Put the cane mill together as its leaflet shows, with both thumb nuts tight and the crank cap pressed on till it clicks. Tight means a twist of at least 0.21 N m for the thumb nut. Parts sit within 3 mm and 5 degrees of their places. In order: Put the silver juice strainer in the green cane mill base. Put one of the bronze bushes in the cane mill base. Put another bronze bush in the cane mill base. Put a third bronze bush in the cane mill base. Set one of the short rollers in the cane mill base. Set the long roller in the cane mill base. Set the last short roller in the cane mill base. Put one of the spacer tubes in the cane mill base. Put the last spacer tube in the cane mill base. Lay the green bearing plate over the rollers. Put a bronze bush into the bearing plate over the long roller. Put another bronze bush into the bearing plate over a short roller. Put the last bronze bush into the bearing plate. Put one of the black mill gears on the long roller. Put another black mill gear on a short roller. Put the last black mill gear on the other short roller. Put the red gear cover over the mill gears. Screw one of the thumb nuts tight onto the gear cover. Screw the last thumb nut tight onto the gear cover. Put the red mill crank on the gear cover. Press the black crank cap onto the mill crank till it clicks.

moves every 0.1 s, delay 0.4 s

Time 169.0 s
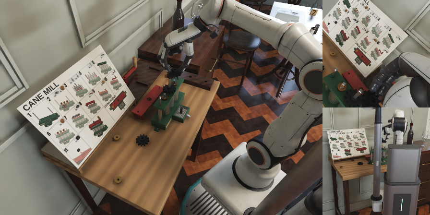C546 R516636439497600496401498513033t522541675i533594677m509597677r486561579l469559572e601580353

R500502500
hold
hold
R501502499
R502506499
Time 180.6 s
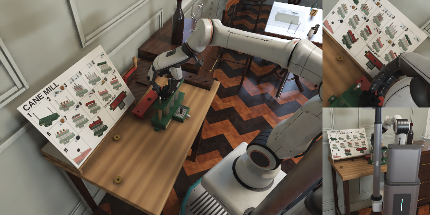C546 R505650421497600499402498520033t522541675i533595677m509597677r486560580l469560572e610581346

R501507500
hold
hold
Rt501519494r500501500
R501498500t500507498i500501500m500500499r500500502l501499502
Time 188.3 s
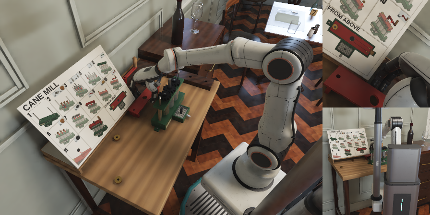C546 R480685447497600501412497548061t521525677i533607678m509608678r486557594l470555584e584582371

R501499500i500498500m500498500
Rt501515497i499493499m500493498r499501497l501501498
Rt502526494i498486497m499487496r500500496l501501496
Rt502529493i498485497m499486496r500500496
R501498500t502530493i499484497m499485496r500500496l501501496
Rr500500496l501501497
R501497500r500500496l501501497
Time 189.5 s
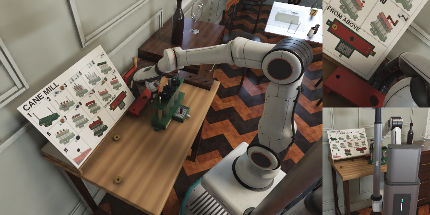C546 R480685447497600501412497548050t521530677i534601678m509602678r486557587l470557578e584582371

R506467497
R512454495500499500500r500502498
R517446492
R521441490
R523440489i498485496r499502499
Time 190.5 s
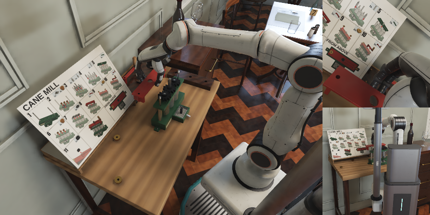C546 R489652442496600502412496547050t521530677i534601678m509602678r486560580l469559572e597579359

R529495487
R518505493499499499500
R507511497
R502509500
hold
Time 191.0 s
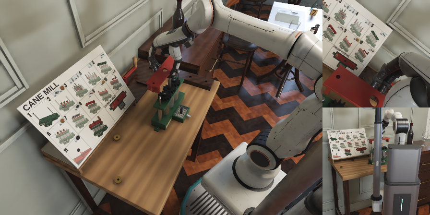C546 R506633434496600502411495546050t521530677i534601678m509601678r485561580l469559572e609581347

hold
hold
R500502500500500499500
R499506500500500498500
R499507500
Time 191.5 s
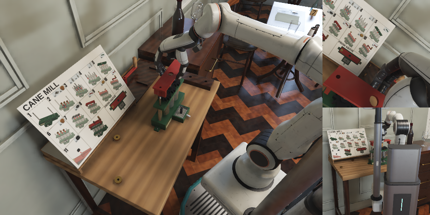C546 R510637432496600501411496545050t521530677i534601678m509601678r485561580l469559572e611582343

R500506500
hold
hold
hold
R501501499
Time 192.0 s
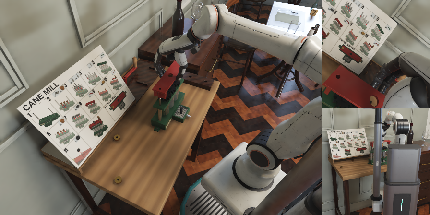C546 R510639432498600501411498545050t521530677i534601678m509601678r485561580l469559572e611581344

R501503499501500500500
R501504500
R500503500
hold
R501500500
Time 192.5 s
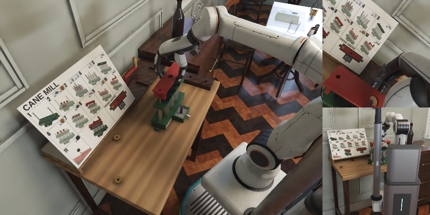C546 R510640432498600501411498545050t521530677i534601678m509601678r485561580l469559572e611581344

R501499500
hold
hold
hold
R501505500
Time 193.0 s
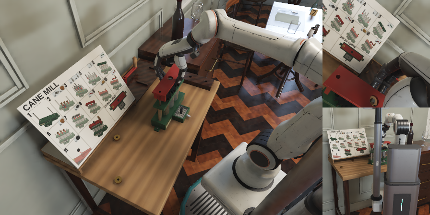C546 R510642432499600502411498545050t521530677i534601678m509601678r485561580l469559572e611582344

R501512500
R501515500
R501514500
R501512500
R501509500
R501505500
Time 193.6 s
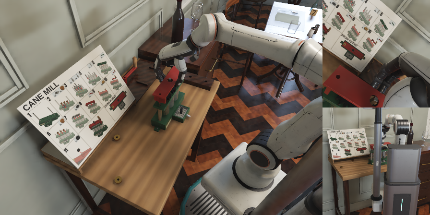C546 R510646432499600502411498545050t521530677i534601678m509601678r485561580l469559572e611582344

hold
hold
R500500500t501516497i499492499m500493498
Rt500499500i500499500m500499500
Ri500501500m500501500
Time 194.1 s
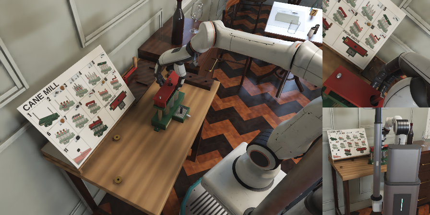C546 R510652432498600502411498545050t521530677i534601678m509601678r485561580l469559572e611582344

Rt500499500i500502500m500502500
Rt500499500i500502500m500502500
R501499500t500498500i500503500m500503500
R500491499t500492500i500508500m500508500r500497504l501498503
R497484498500503500500t500493500r501496505l501496505
R489482492499509500500t500496500r500498509l501497508
R480484486499516500500r500499506l500499504
R476486483500519500500l500500503
R475490483500519501500r500500503l501500502
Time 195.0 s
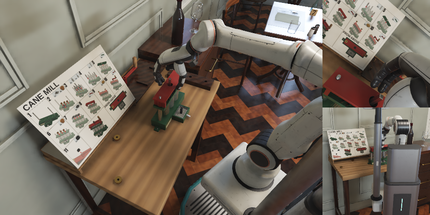C546 R510649432498600502411498546064t521523677i534608678m509609678r485559582l469558574e611582344

R475493483499519501500r500500503
R475496483499520501500r500500503l501500502
R474502481500522501500r500500503l500500503
R471508479500524501500
R468516477499527501500
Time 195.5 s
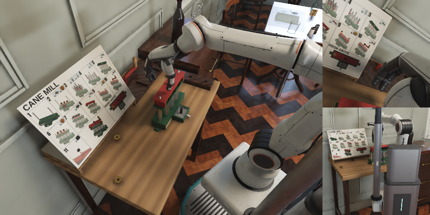C546 R498642424498600501430498571069t521521677i534611678m509612678r486557590l470556581e614581348

R465526474499530501500
R463536471499532501500
R464539472499532500500
R465540473499531500500
R467539475499529501500
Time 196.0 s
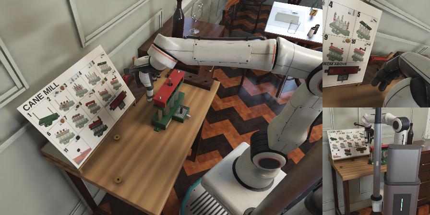C546 R482646413496600501470498595069t521521677i534611678m509612678r486558593l469555584e603579357

R469538476499528501500
R471537477499527501500
R472537479499525501500
R480532485499519500500
R490525492499510500500
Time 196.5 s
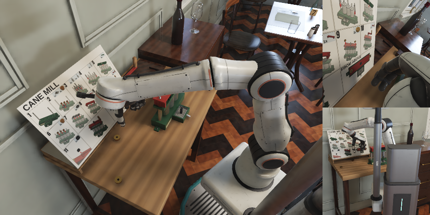C546 R462666399494600504527498596069t521521677i534611678m509612678r486558593l469555584e567585360

R498515498498503501500
hold
hold
hold
R501507500t500502500i500499500m500499500
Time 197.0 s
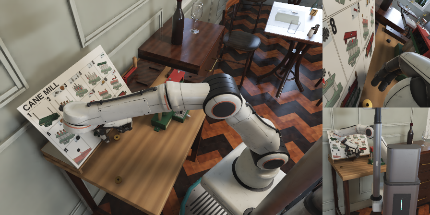C546 R451683391495600506558498581069t521521677i534611678m509612678r486558593l469555584e541600358

R501513500t500507500i500493500m500493500
R502510500t500512500i500488500m500488500
R502503500t500512500i500488500m500488500
R502506500t501503500i500499500m500499500
R501511500t501511498i499495499m500495498r500500498l501500498
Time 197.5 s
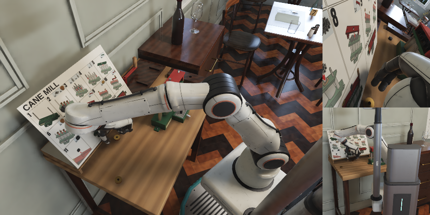C546 R451686391495600504558499581068t521522677i534611678m509611678r486558593l469555584e541601358

R501508500t500503500i500498500m500497500r500499500l501500500
Rt500507498i500495499m500495499r500500499l501500500
Rt501515496i500491498m500492498r500500497l500501497
R501500500t501513497m500493498r500500496l501500496
Rt501507499i499495500m500495499r500500496l501501496
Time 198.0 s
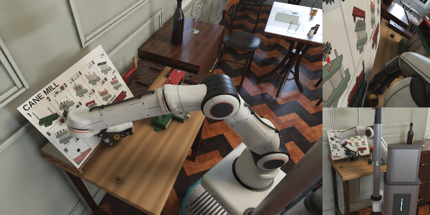C546 R451690391495600504558499581046t522533677i533601678m509601678r486558593l470555584e540601358

Rt499487503i500507502m500506502r500500503l500500503
Rt500498501i500502501m500500501r500500503l500500503
R501499502t501512497i500494498m500493498r500501499l500501500
Rt502527492i499486496m500486496r500500496l501501496
Rt502523493i499488497m500488496r500500496
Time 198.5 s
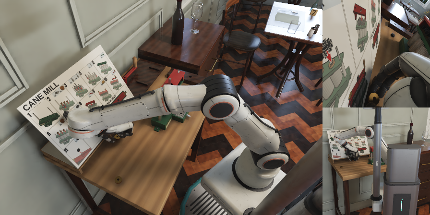C546 R451691391495600504558499581021t522548674i533590676m509591676r486557589l470556580e539602358

Rt501519494i499490498m499488496r500500496l501501497
Rr500501496l500501497
Rt501519493i498490497m499487495r500501496l500501497
Rt501521493i498490497r500501496l500501497
Rm500487496r500501496l500501497
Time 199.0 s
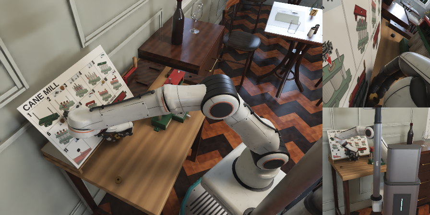C546 R451691391495600504558499581017t523551674i533588676m509590676r486557588l470557579e539602358

hold
Ri499489497r499502498l500501498
hold
R501499500
R501498500m500487495r500502499
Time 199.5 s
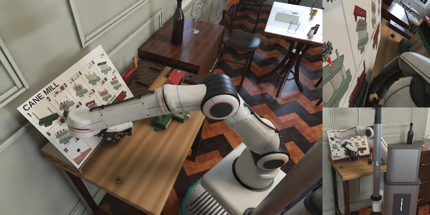C546 R451691391495600504558499582017t523550674i533588677m508589676r486559582l469559575e539601358

R501497500
R501495500
R502493500
R502491500
R503487501500497500500
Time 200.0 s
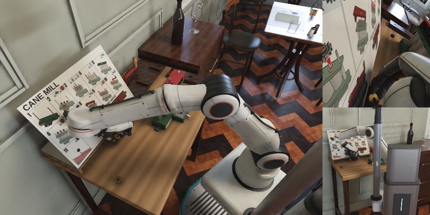C546 R451690391495600504558499582016t523550675i534587677m508589677r486561580l469560573e539601358

R506482503500491500500
R511478505500482500500
R516476507500474500500
R519474508501469500500
R520474509501468500500
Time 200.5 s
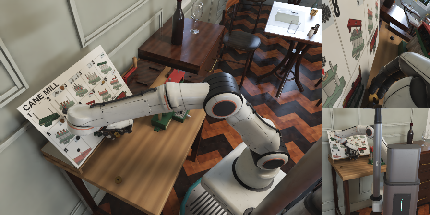C546 R452686392495600504555499584016t523550675i534587677m509589677r486561580l469560573e541600358

R520474509501468500500
R520474510501468501500
R522474509500467501500
R523474509500467501500
R522475508501469501500
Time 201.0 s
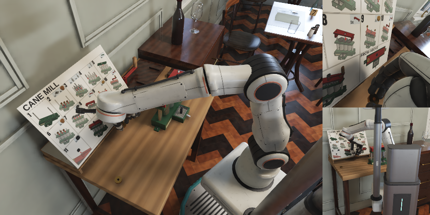C546 R460673396494600502506499600016t523550675i534587677m509589677r486561580l469560573e564586359

R521476507501471501500
R521478507500473500500
R520480507499476500500
R518482507499478501500
R517484506500479501500
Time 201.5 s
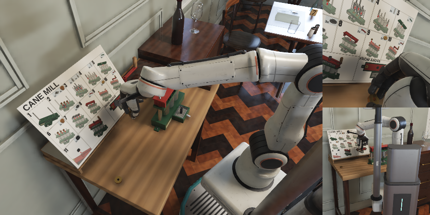C546 R470662399493600499452497588016t523550675i534587677m509589677r486561580l469560573e595579359

R517484506500479501500
R517485507499480500500
R517486507499480500500
R517487507499480500500
R517486508499479500500
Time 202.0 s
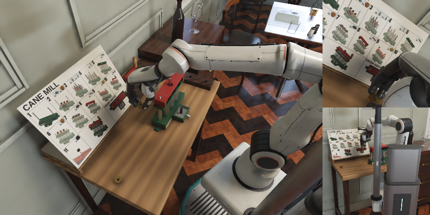C546 R481651403494600498416497554016t523550675i534587677m509589677r486561580l469560573e610580354

R518486508499478500500
R520488509499477500500
R521488511499475500500m500486494
R518491510499479499500
R514497507499484499500
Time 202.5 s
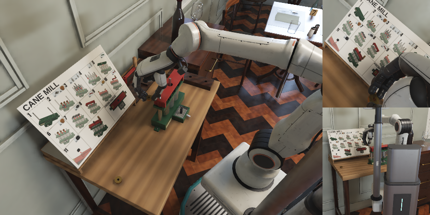C546 R490644406495600496401496517016t523550675i534587677m509589677r486561580l469560573e611581350

R509505504498491499500
R505511502498496498500
R502508501
R501503500
hold
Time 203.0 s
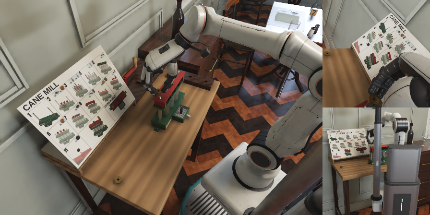C546 R499640410496600496402495479016t523550675i534586677m509588677r486561580l469560573e605580351

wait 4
R500499501
hold
hold
hold
R501503500501500500500
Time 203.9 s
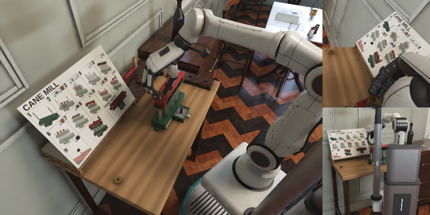C546 R500643411498600494403497478016t523550675i534586677m509588677r486561580l469560573e604580353

R502507499
R502508499
R501506500500502500500
R500503500500513500500
R501501500500524500500
